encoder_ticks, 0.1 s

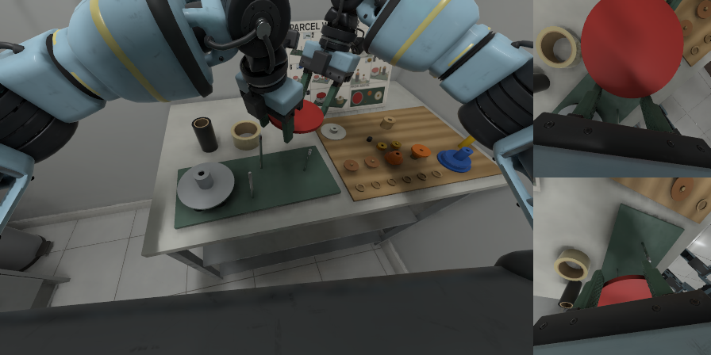R joints 124 24 -76 64 -79 103 -87, 605 -152 182, -15 21 -97, -76 -65 -3, 61. L joints 127 10 -79 90 -93 89 -149, 518 -52 187, 19 -18 -96, -76 -65 -2, 61. Torso joints 351. Base. Head -5 54. Camera 206 -6 441, 58 -5 -81, -8 -100 0
3458,2325,1187,2781,1148,3225,1053,61,3493,2159,1147,3074,988,3066,356,61,351,0,0,2048,1996,2667

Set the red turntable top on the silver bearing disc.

3456,2322,1190,2784,1156,3224,1057,61,3492,2157,1147,3071,982,3059,355,60,351,-3,9,2048,1996,2667
